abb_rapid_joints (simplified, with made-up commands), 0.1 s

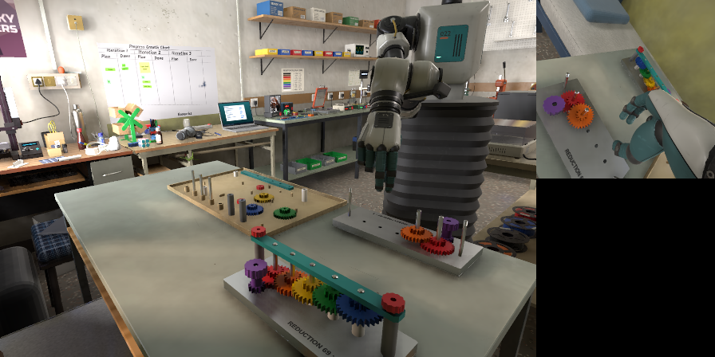R joints 45 -6 65 -9 -77 7, 653 -189 955, -8 0 -100, 99 -8 -8, 36, tips 15 22 124, 23 72 125, 6 73 125, -10 40 66, -21 39 60. Torso joints 405. Base. Camera 1315 -216 1160, -90 -31 -30, -31 95 -3
MoveAbsJ [44.8,-5.9,65.1,-8.8,-77.0,6.7], v10, fine, tool0;
g_MoveTo 35.7;
Set_thumb [14.9,21.7,124.4];
Set_index [23.4,72.3,125.1];
Set_middle [6.1,72.5,125.3];
Set_ring [-9.8,40.0,66.3];
Set_little [-21.1,38.8,59.9];
Set_torso [404.7];
Set_base [0.0,0.0,0.0];

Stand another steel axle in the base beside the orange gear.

MoveAbsJ [43.3,-4.4,67.5,-10.8,-77.8,10.9], v150, fine, tool0;
Set_thumb [15.0,21.6,124.4];
Set_index [23.8,72.6,125.2];
Set_middle [6.1,72.4,125.4];
Set_ring [-9.9,40.1,66.3];
Set_little [-20.9,38.7,59.9];
Set_base [-0.1,0.1,0.0];
